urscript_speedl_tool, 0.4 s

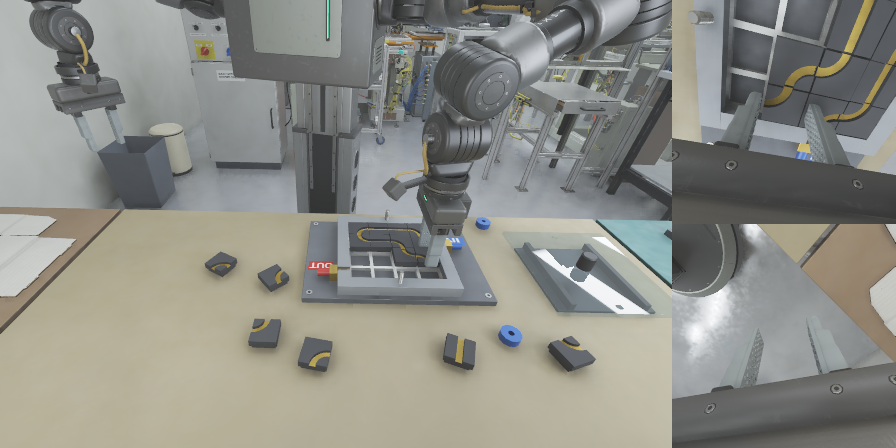R -492 271 685, 0 100 0, -58 0 -81, 45. L 173 371 454, 0 100 0, 0 0 100, 45. Base. Camera 1265, 1 57 82, 100 -2 0

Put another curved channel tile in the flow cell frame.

speedl(in_tool([0.000, 0.000, 0.000, 0.00, 0.00, 0.00]), a=5) # right
rq_move(151) # right
speedl(in_tool([-0.002, -0.001, -0.045, 0.00, 0.00, 0.07]), a=5) # left
rq_move(141) # left
set_base([0.000, 0.000, 0.000])
